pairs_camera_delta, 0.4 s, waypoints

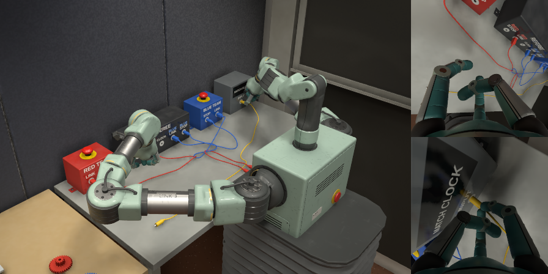R 195 -175 2122, -36 57 74, 63 73 -25, 17, tips 0 28 101, 7 7 145, -8 9 145. L -215 79 1505, -15 48 86, -24 -87 44, 34, tips 0 -29 102, 20 -12 147, -20 -11 146. Base. Camera 1027, 1 -85 -53

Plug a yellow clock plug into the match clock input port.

R: position x=-9 y=-7 z=+3 rotation rx=+0.6 ry=-0.4 rz=+0.5 grip=-13 thumb thumb_x=+0 thumb_y=+0 thumb_z=-1 index index_x=-13 index_y=-10 index_z=-10 middle middle_x=+13 middle_y=-12 middle_z=-9 | L: position x=-1 y=+0 z=+2 rotation rx=-0.1 ry=-0.1 rz=+0.0 grip=+1 thumb thumb_x=+0 thumb_y=+1 thumb_z=-1 index index_x=+1 index_y=+1 index_z=-1 middle middle_x=-1 middle_y=+0 middle_z=+0 | base forward=+0 left=+0 turn_left=+0.0
